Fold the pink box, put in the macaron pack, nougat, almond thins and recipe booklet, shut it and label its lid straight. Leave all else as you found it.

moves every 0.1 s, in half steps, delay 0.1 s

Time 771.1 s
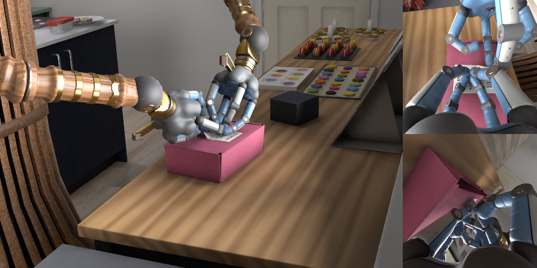C520 R486628609538557573532418548026t500501678i534500632m501547679r466500633e372553512 L502628611462571440413450496008t500514679i514500679m500486679r486500679e500529741

R496500498 Lm497491504r497499501
R496500498
R496500498 L498502501
R497500495
R497500495 L498504501
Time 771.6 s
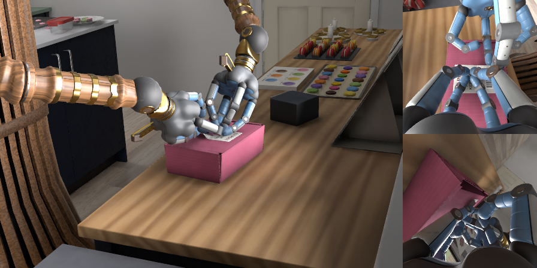C520 R485628608537557573532418548026t500501678i534500632m500547679r466500633e371553512 L502628611463571440413450496009t500514679i514500679m500486679r485500679e500529741

R497498495
R496498498 Lr498500501
R496498498
R496500498 Lr499500501
hold
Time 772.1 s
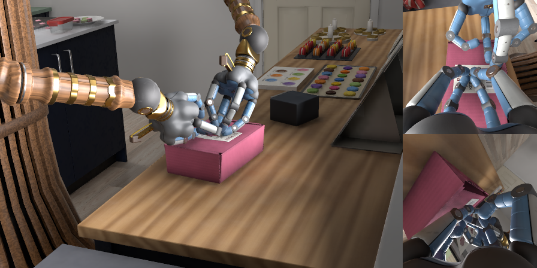C520 R485628607537557573532418548026t500501678i534500632m500547679r466500633e370553511 L502628611463571440413450496008t500514679i514500679m500486679r485500679e500529741

Lm497491503
hold
hold
L498502501m497491504
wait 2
R493490493
R489480484
R482472474e482478485 Lr499499501
